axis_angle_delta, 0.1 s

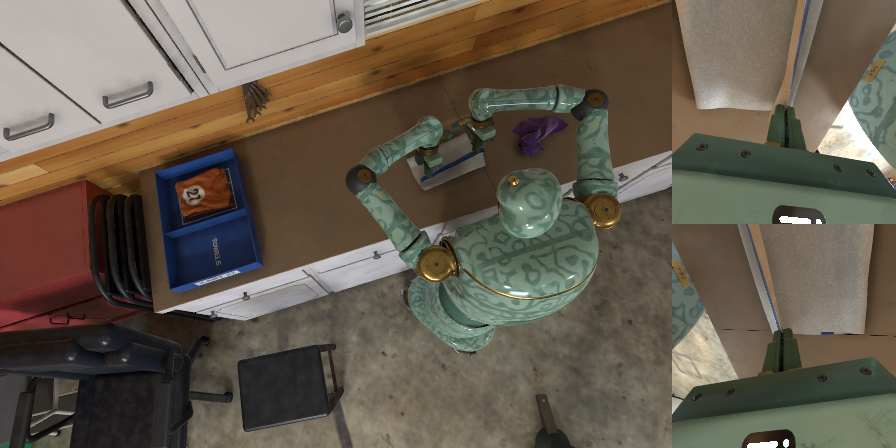R 461 -98 73, -28 -2 -96, 95 11 -28, 2. L 429 97 68, -28 -2 -96, -96 -7 28, 2. Base. Camera -65 461 1246, 33 1 -94, -28 -95 -11

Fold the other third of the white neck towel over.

right position: 2.0 0.2 -0.9; rotation: -0.21 0.97 0.14 3.6; gripper: 0.0
left position: 1.9 0.1 -0.9; rotation: -0.07 0.99 -0.14 3.6; gripper: 0.0
base: 0.0 0.0 0.0
